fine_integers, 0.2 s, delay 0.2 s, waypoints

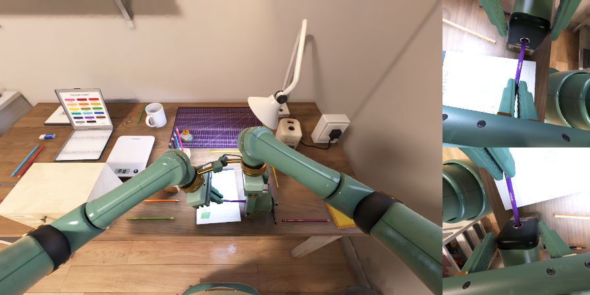R 381 -85 93, -26 0 -97, 97 -1 -26, 70. L 383 8 82, -2 -54 -84, -100 4 0, 6. Base. Head 0 50. Camera 141 0 625, 64 0 -77, 0 -100 0
38093,-8491,9269,-20942,-20678,2702,7011,38303,800,8226,18571,-19242,5502,602,0,0,0,13,8731

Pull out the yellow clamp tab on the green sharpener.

38152,-7627,9356,-20953,-20685,2666,6638,38303,868,8200,18604,-19221,5511,0,-23,-35,-4,48,8714
